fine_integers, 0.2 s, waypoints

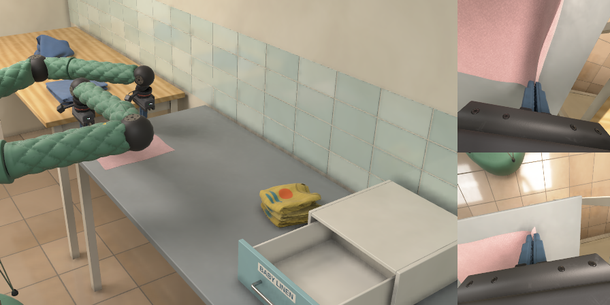R 612 92 57, 0 14 -99, -1 99 14, 2. L 881 89 57, 0 14 -99, -1 99 14, 2. Base. Camera -135 -1909 1020, 53 72 -45, 81 -59 1
61243,9171,5711,95,-31303,-2204,224,88105,8874,5653,143,-31308,-2132,227,0,0,0

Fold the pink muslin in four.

61251,7962,6745,92,-31269,-2690,392,88119,7734,6786,130,-31244,-2791,415,2,-4,0
